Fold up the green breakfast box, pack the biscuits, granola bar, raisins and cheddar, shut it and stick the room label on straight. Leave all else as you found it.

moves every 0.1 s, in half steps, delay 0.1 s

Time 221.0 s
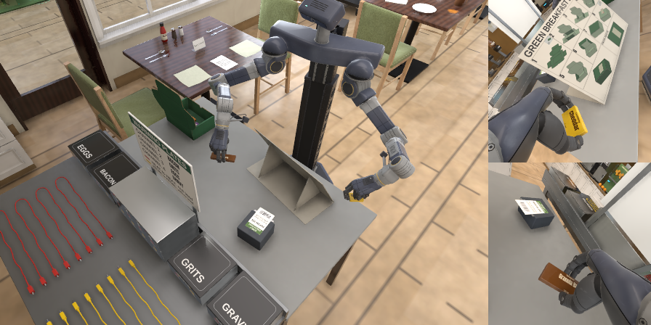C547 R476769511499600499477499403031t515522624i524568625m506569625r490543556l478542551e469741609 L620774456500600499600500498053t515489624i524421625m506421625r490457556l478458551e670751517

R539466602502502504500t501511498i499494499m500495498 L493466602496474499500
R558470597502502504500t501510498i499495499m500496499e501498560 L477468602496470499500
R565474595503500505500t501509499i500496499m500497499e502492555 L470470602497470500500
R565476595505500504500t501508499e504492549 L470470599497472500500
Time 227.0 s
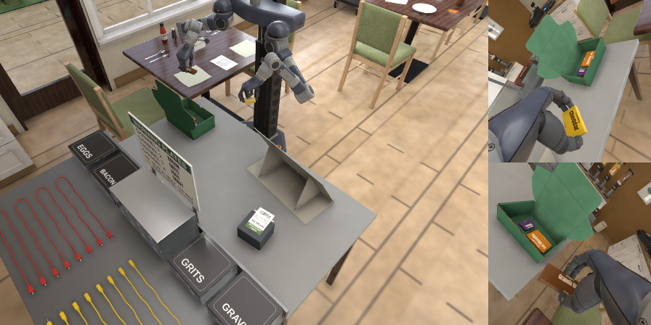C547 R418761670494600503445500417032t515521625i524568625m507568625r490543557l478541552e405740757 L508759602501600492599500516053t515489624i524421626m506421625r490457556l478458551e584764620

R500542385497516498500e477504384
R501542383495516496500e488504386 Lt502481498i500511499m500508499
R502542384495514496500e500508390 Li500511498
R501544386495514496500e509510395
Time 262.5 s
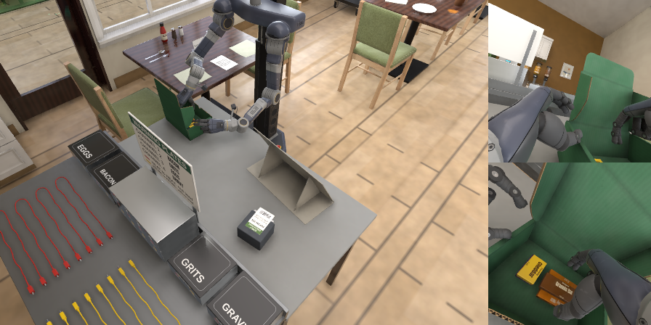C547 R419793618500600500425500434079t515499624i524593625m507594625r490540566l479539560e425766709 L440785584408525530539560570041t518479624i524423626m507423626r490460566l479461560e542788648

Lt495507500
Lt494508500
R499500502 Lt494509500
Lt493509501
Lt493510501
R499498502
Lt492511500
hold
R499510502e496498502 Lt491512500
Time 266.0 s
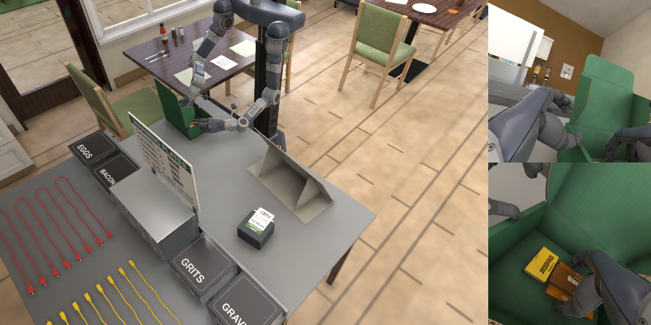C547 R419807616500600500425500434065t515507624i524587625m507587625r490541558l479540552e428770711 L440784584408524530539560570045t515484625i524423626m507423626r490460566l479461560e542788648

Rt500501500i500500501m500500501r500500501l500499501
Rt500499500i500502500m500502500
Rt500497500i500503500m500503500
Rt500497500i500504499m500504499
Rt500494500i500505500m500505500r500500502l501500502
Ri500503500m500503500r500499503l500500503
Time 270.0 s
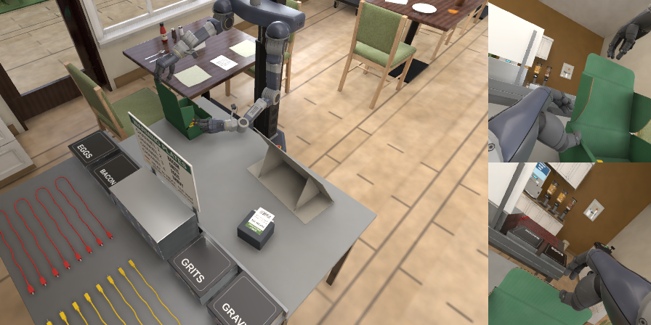C547 R401727597468591472432458440027t515526625i524567625m507568625r490540566l479539560e415734690 L440785584408525530539560570042t515481624i524423626m507423626r490460566l479461560e542788648

hold
hold
R501524506 Lt496513500
R501546508
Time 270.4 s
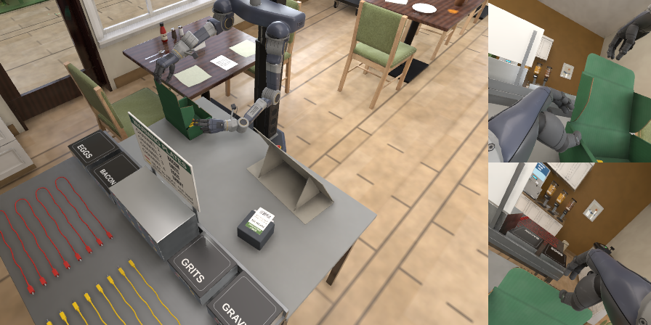C547 R401729597468591472432458441027t515526625i524567625m507568625r490540566l479539560e415735691 L440785584408525530539560570043t515481624i524423626m507423626r490460566l479461560e542788648

R501548508
R502538507t500505500i500496500m500496500 Lt496513500
R502522504i500495500m500495500 Lt496514500
R502508501t500505500i500495500m500495500
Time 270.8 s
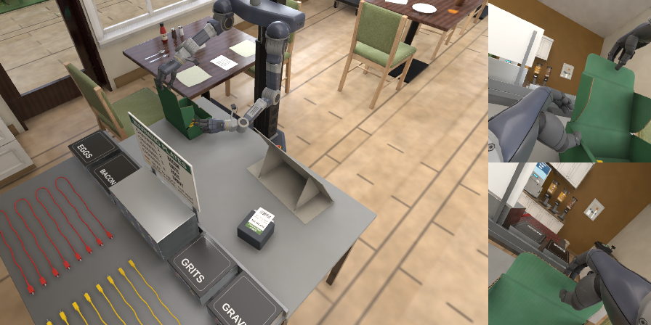C547 R402737598468591472432458440022t515528625i524565626m507566625r490540566l479539560e416741693 L440785584408525530539560570043t515481624i524423626m507423626r490460566l479461560e542788648

Rt500505500i500494500m500495500
Rt500505500i500494500m500495500
Rt500505500i500494500m500495500
Rt500505500i500494500m500495500 Lt497514501
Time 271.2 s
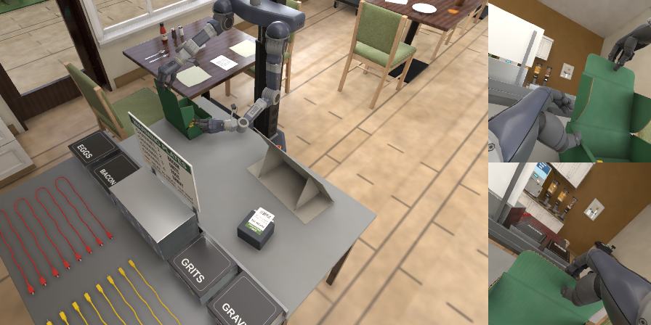C547 R402738598468591472432458440009t515534625i524558626m507559625r490540566l479539560e416741694 L440785584408525530539560570043t515481624i524423626m507423626r490460566l479461560e542788648

Rt500505500i500494500m500495500 Lt497515501
Ri500494500m500495500
Rt500503499i499497499m500499500 Lt495513500
Rt502517494i497491496m499495497r500500499l500500499 Lt494513499
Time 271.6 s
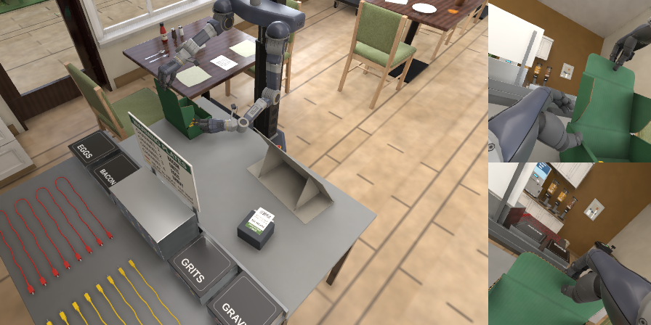C547 R402737598468591472432458441003t515536626i525555627m507553626r490540566l479539560e416741694 L440785584408525530539560570045t517483625i524423626m507423626r490460566l479461560e542788648

Rt504530486i496485493m499489493r500500497l500500497
R500500503499500502500t505537480i496482491m498485490
R508500509493500509500t505535481r500500497l501500497e496510515
R516500518482500519500i496483492m497485491r500500497e494524526 Lt493512500
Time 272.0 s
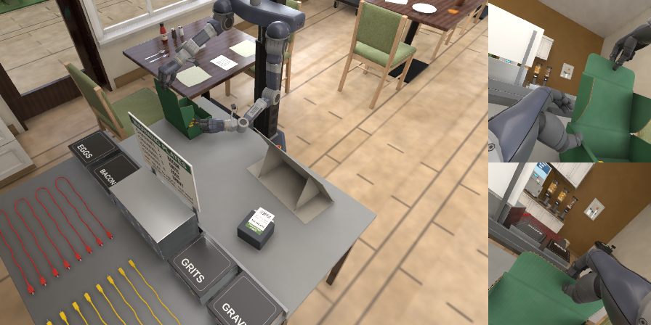C547 R402738598467590472432457441000t515540624i520552625m508553624r490540563l479539557e416741694 L440785584408525530539560570045t517484624i524423626m507423626r490460566l479461560e542788648

R523506526475500528500i500482492l500500498
R530514529469500536500t505534482m497484491r500500497l500500498
R535524530464500543500i494484492l500500498 Lt492512499
R534536532462502544500i496482492r500501497l500501498e517570562
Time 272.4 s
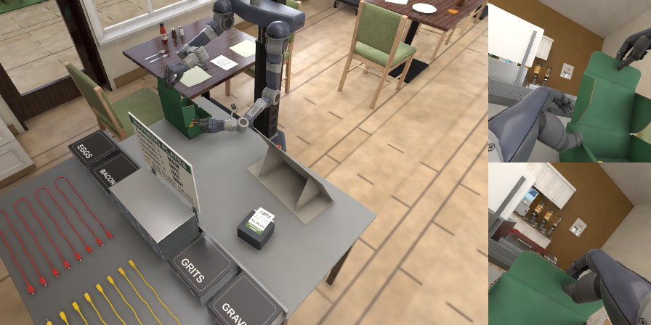C547 R407738603448573455445432452000t516540624i523553626m507553625r491540560l479539554e416750701 L440784584408525530539560570045t516483625i524423626m507423626r490460566l479461560e542788648

R530550526462500544500e521562560
R523556519468500541500e521552550
R513544510480500525500t504530483i497480490m497482489r499501499l500501499
hold
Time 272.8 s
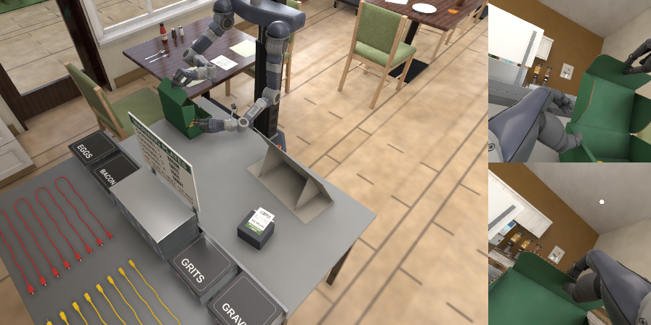C547 R413745607431540440469408474000t515542623i520553626m507554625r491541558l479540552e420763713 L440784585408525530539560570045t515483624i524423626m507423626r490460566l479461560e542788648

R498512499
Rt503532483i495483492m498484491r500501499l500501499 Lt493512500
Lt493511500
hold
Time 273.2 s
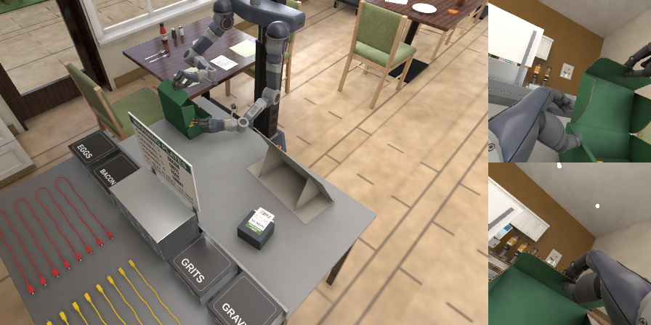C547 R413746608430538439471407476000t516541624i528551625m506553624r490542557l478542551e420765715 L440784585408525530539560570045t515483624i524423626m507423626r490460566l479461560e542788648

Ri491485493r500501499
R500514500499500504500
R502534504485498519500
R502552507476498530500i491484492
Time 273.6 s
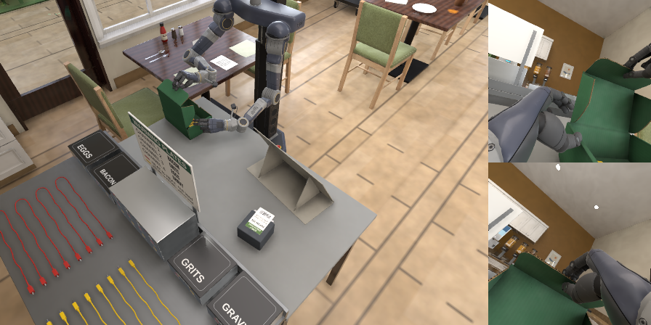C547 R413746608429534438474406479000t516541624i528552625m506553624r490543556l478542551e421765715 L440784585408525530539560570045t515483624i524423626m507423626r490460566l479461560e542788648

R501556506478498528500
R492546497483500522500
R478534483489500514500t503534482i491483492m499486493
R467528474495500509500
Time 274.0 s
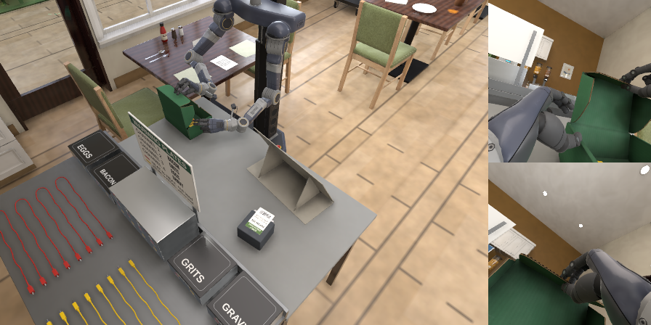C547 R412755607426507434494400496000t516539624i527552625m506552624r490543556l478542551e423767715 L440784585408525530539560570045t515483624i524423626m507423626r490460566l479461560e542788648

R462526470499502504500
R469522481501502498500t503523490i496488495m501490495 Lt493511499
R503512510507502491500t501505499i500496499m501497499e498502512
R528500532518502481500t501497500i501499499m501499499e497512539
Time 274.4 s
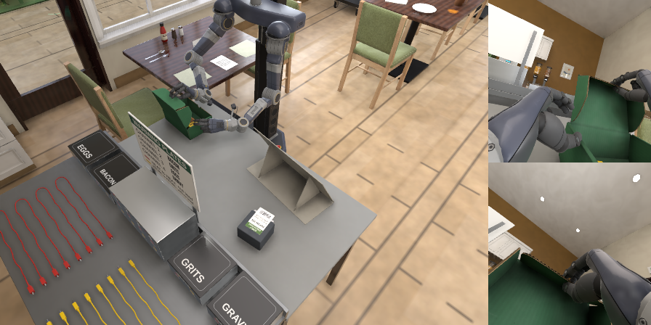C547 R408756603425504434497400498000t515541624i524554626m505554625r490543556l478542551e423765711 L440784585408525530539560570044t515483624i524423626m507423626r490460566l479461560e542788648

R529482534529502467500t500496500i501500499m499501499e499516546 Lt493511500
R518462525536502457500t500500499i500498499m500499499e500510528 Lt493510500
R507454513538500456500t500500499i500499500m500500499e496498502
R502450504536500462500t500494500i501507499m500506500r500499502l500499501e490482477
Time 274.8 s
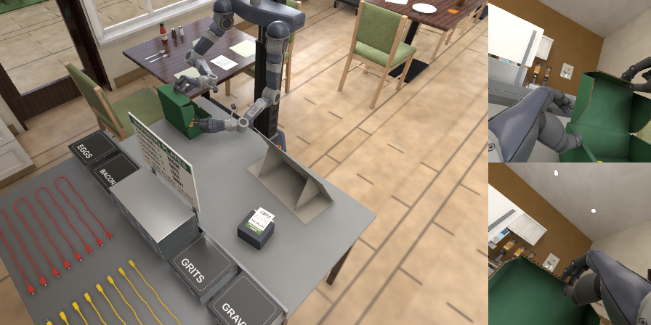C547 R413751609432542440468409473003t515537624i526555626m505555624r490543556l478542551e422767717 L440784585408525530539560570045t515483624i524423626m507423626r490460566l479461560e542788648

R506450502529498470500t500483500i499514498m500517500r500497503l500500503e487474464
R511446506523498475500t500479501i499524499m501522501r500498506l500499504e487468459
R505434507525500472500i499517500m501516501r500499504l501498506e484454444 Lt492509500
R496428499529502467500t500493500i498509500e482434429
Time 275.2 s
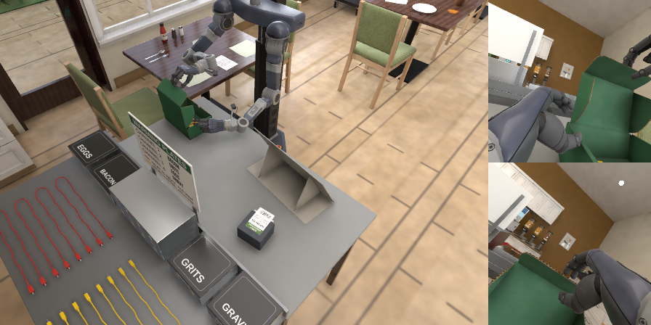C547 R415742610442564449452423458039t515520624i525574625m505574625r490540560l478541554e420763711 L440784585408525530539560570045t515483624i524423626m507423626r490460566l479461560e542788648

R478434480530500465500i499501500r500501504l500500502e483420428
R462450464530498465500l500500502
R459482462526498470500
R462510467521500473500r500500502
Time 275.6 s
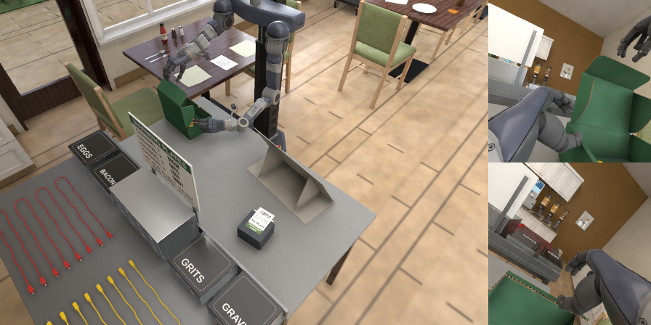C547 R409730605464587468435452442047t515516624i524578625m506578625r490541565l478540559e417744694 L440784585408525530539560570045t515483624i524423626m507423626r490460566l479461560e542788648

R466524473517500478500i499500500r500499501l501499501 Lt492509500
R475524480512500484500
R486514492
R496504499
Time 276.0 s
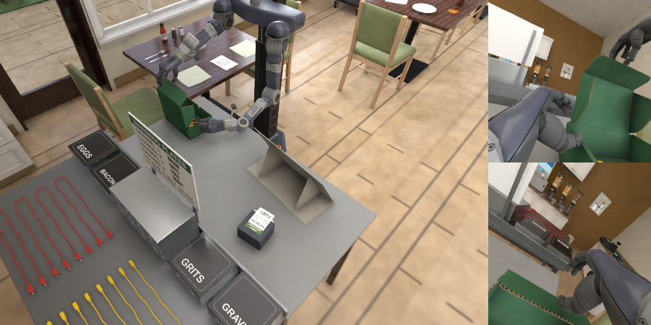C547 R404735600475594477430466438047t515516624i523578625m506578625r490540566l479539560e418741691 L440784585408525530539560570045t515483624i524423626m507423626r490460566l479461560e542788648

hold
hold
R524516514501500498500
R552536531502500497500
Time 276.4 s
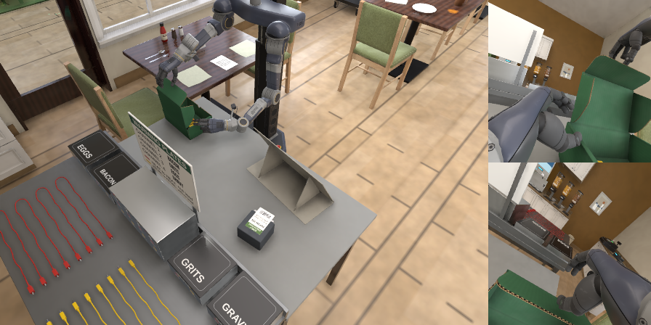C547 R404735601474594477430466438047t515516624i523578625m506578625r490540566l479539560e418741691 L440784585408525530539560570044t515483624i524423626m507423626r490460566l479461560e542788648

R578562549502500497500e511550522
R592584561504500498500
R580594556502500501500
R558596543496500505500t500497500
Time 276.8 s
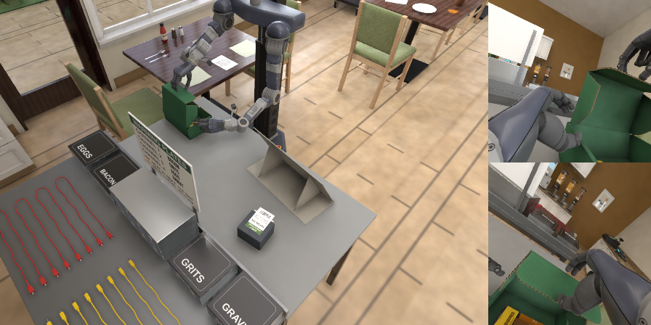C547 R422750611476595478430467437046t515517624i523578625m506579625r490540566l479539560e420752696 L440785585408525530539560570044t515482624i524423626m507423626r490460566l479461560e542788648

R538596533490502513500t500499500m500498500e526572564
R526588526485500519500m501498500e525562568
R514556514490500513500 Lt493510500
R505518504 Lt502499500
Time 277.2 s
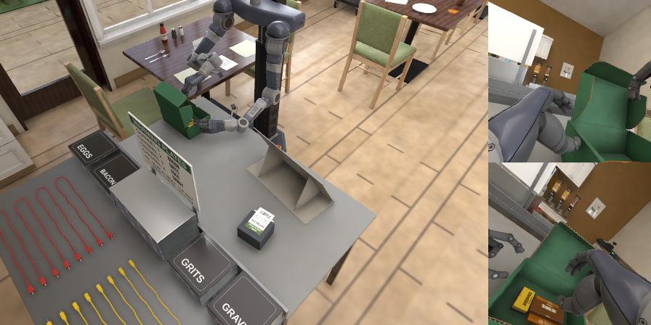C547 R429769618466589470433454441047t515516624i523578625m507577625r490540566l479539560e427769710 L439786585408526530540560570053t508491624i524423626m507423626r490460566l479461560e542788648

Lt506493500
Lt507492500
Lt506493500
R500498503
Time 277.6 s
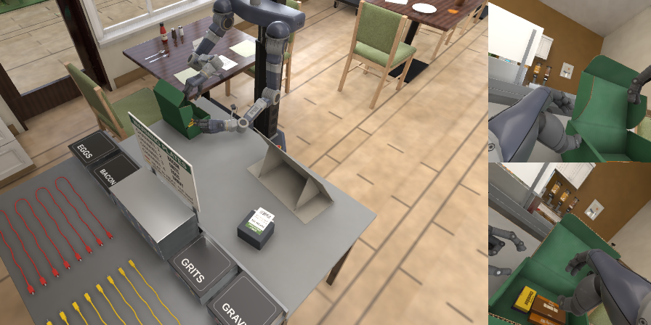C547 R429769617466589470433454441047t515516624i523578625m507577625r490540566l479539560e427769710 L440786585408525530540560569046t513485624i524423626m507423626r490460566l479461560e542788648

R495482503500498500500 L509488492498500499500t501495500i500506499m500506499
R488454503500496500500 L526466474497502498500t499496500
R479424504501496498500 L529454470486510492500t499496500i500506500m500506500
R475400503502494497500e465450470 L516458480474520482500t500496500i500504500m500505500e502486440
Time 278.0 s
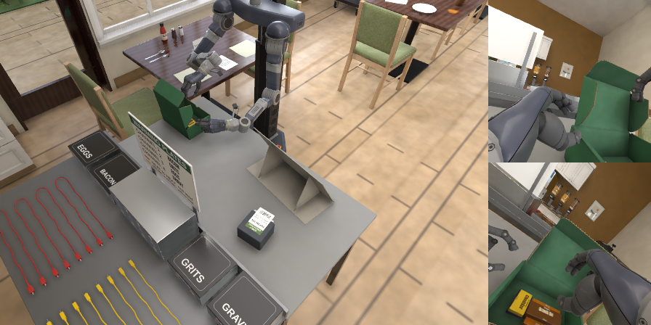C547 R426760618467589470434455440047t515516624i523578625m507577625r490540566l479539560e424765708 L444780581410530532544562565035t515479624i523429625m507429625r490460566l479461560e542787644

R466392491502494497500e463434460 L503466490464526474500t500496500i500504500m500505500
R456394475504496495500e466424453 L498470496461528472500t500496500i500505500m500505500
R451424461504498495500 L496470499461530472500t500496500i500504500m500505500
R449468455 L496470499460530470500t500496500i500505500m500505500
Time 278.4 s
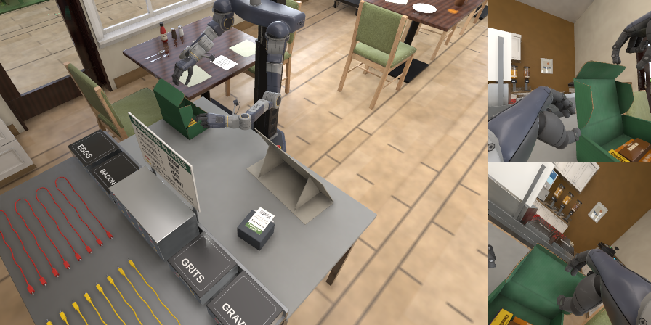C547 R418740614470591471435458436047t515516624i523578625m507577625r490540566l479539560e419754701 L444775579424553537564565540025t515475624i524434625m507434625r490460566l479461560e542783633

R459506465500500500500 L494472501460530470500t500495500i500505500m500505500
R478524485 L494472501461530472500t500495500i500505500m500505500
R501530506 L493472502461530472500t500495500i500505500m500505500
R516526518498500503500 L493470505460528473500t500495500i500505500m500505500
